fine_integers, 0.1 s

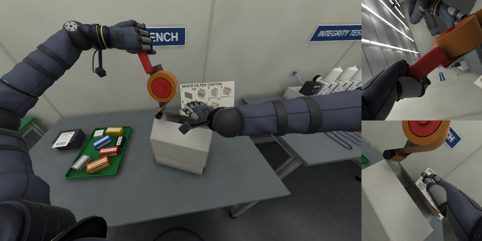R 495 61 1063, 26 13 -96, 83 48 29, 30, tips 55 104 75, 26 143 97, 4 153 102, -17 144 98, -39 120 89. L 590 256 1323, 87 -44 -20, 42 89 -17, 0, tips 36 -62 103, 19 -35 73, 6 -34 71, -9 -30 67, -21 -29 64. Base. Head 16 42. Camera 131 23 1413, 72 21 -67, 28 -96 0
49527,6096,106285,14821,25587,3727,2953,5528,10359,7454,2633,14294,9654,410,15329,10173,-1735,14440,9786,-3941,11963,8928,58989,25624,132336,2686,17765,-4603,0,3588,-6212,10348,1948,-3482,7277,588,-3382,7116,-874,-3025,6697,-2073,-2942,6445,0,0,0,2806,7301

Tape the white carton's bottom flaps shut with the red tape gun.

49139,10996,104487,15380,24970,4187,2939,5534,10354,7458,2630,14296,9650,483,15275,10201,-1741,14452,9772,-4028,12237,8551,59207,28309,133702,4169,16885,-4506,0,3461,-6527,10189,2046,-4454,5170,516,-4480,5617,-1173,-3991,4857,-2255,-4054,4547,-2,0,-4,2781,7301
